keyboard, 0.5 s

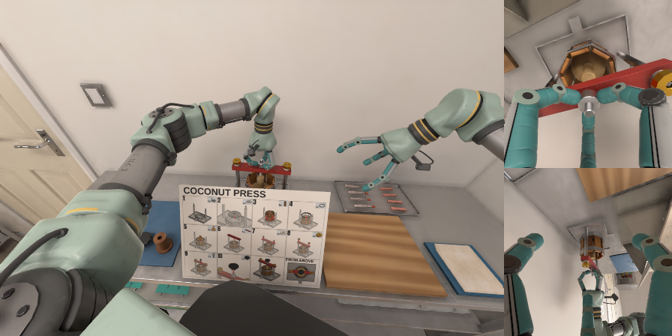R 320 356 428, -50 83 24, -75 -28 -60, 130, tips 0 -73 147, 63 36 147, -63 36 147. L 36 446 542, 0 100 0, -100 0 -8, 24, tips 0 21 132, 16 -10 132, -17 -9 132. Base. Head 26 40. Camera 640, 0 65 76, 100 0 0

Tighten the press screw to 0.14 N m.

R> x1 L> a1 f1 e62 x16 thumb 0 -2 -1 index -4 2 -2 middle 4 3 -3
